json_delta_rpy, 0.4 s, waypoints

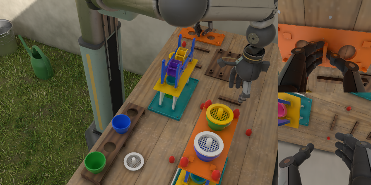R 546 -165 263, 0 0 -100, -34 94 0, 49, tips 0 -34 145, 23 33 147, 0 33 147, -23 33 147. L 257 465 30, -6 0 -100, 100 1 -6, 2, tips 0 10 144, 23 -9 147, 0 -9 146, -23 -9 147. Base. Camera 530 -895 943, -31 62 -72, 90 44 -1

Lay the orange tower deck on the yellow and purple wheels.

{"right": {"position": {"x": -0.3, "y": -0.1, "z": 0.3}, "rotation": {"roll": 0.1, "pitch": 0.0, "yaw": 0.0}, "thumb": {"thumb_x": 0.0, "thumb_y": -0.4, "thumb_z": 0.0}, "index": {"index_x": 0.0, "index_y": 0.2, "index_z": 0.0}, "middle": {"middle_x": 0.0, "middle_y": -0.2, "middle_z": 0.0}, "ring": {"ring_x": 0.0, "ring_y": -0.2, "ring_z": 0.0}}, "left": {"position": {"x": 13.6, "y": -18.4, "z": 57.6}, "rotation": {"roll": -0.2, "pitch": 0.0, "yaw": -6.4}, "grip": 0.00, "thumb": {"thumb_x": 0.0, "thumb_y": -29.8, "thumb_z": -19.3}, "index": {"index_x": 0.0, "index_y": 18.0, "index_z": -9.0}, "middle": {"middle_x": 0.0, "middle_y": 15.9, "middle_z": -8.0}, "ring": {"ring_x": 0.0, "ring_y": 17.4, "ring_z": -7.8}}, "base": {"forward": 0.1, "left": 0.0, "turn_left": 0.0}}
